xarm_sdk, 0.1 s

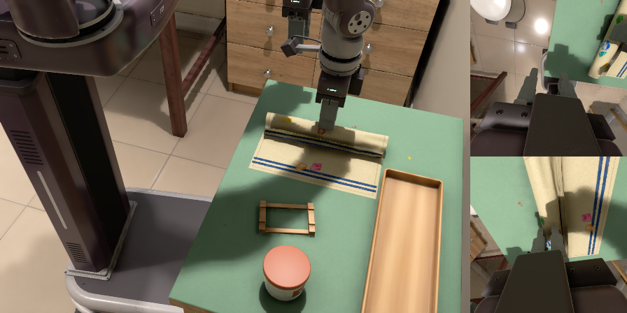R 416 -14 48, 0 0 -100, -14 -99 0, 12. L 346 134 116, 5 -1 -100, -17 -99 0, 40. Base. Camera 348 -676 651, -11 66 -74, 99 16 0
right.set_servo_cartesian([415.7, -14.1, 47.7, 179.8, -0.1, -8.3])
right.set_gripper_position(110)
left.set_servo_cartesian([345.6, 133.7, 115.9, 179.8, -3.0, -9.7])
left.set_gripper_position(359)
base.move(0.0, 0.0, 0.0)

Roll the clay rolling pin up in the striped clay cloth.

right.set_servo_cartesian([414.6, -21.1, 44.9, 179.8, 0.0, -8.3])
left.set_servo_cartesian([345.9, 133.7, 115.9, 179.8, -3.0, -9.7])
